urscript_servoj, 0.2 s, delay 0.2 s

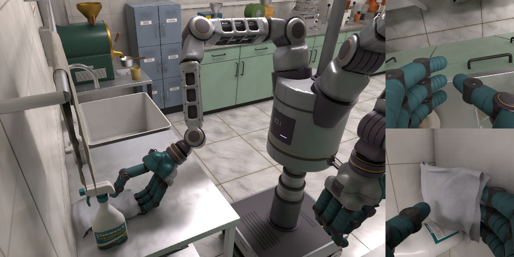R joints 2 80 21 87 28 -54 128, 946 62 931, 84 0 -54, -54 -1 -84, 73, tips 0 -52 232, 37 49 235, 0 49 235, -37 50 235. L joints 57 23 16 125 -51 27 -7, 397 542 1005, 0 0 -100, -99 17 0, 10, tips 0 21 232, 37 -17 235, 0 -17 234, -37 -18 234. Torso joints 258. Camera 1034 856 1695, -36 -78 -52, -91 42 0
servoj([0.0380, 1.3939, 0.3619, 1.5209, 0.4805, -0.9416, 2.2299]) # right
rq_move(163) # right
set_thumb([0.000, -0.052, 0.232]) # right
set_index([0.037, 0.049, 0.235]) # right
set_middle([0.000, 0.049, 0.235]) # right
set_ring([-0.037, 0.050, 0.235]) # right
servoj([0.9887, 0.4039, 0.2787, 2.1873, -0.8919, 0.4762, -0.1298]) # left
rq_move(243) # left
set_thumb([0.000, 0.021, 0.232]) # left
set_index([0.037, -0.017, 0.235]) # left
set_middle([0.000, -0.017, 0.234]) # left
set_ring([-0.037, -0.018, 0.234]) # left
set_torso([0.258])

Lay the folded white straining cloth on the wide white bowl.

servoj([0.0364, 1.3897, 0.3634, 1.5162, 0.4873, -0.9340, 2.2225]) # right
rq_move(144) # right
set_thumb([0.000, -0.059, 0.232]) # right
set_index([0.037, 0.057, 0.235]) # right
set_middle([0.000, 0.057, 0.235]) # right
set_ring([-0.037, 0.057, 0.235]) # right
rq_move(242) # left
set_thumb([0.000, 0.020, 0.232]) # left
set_index([0.037, -0.018, 0.235]) # left
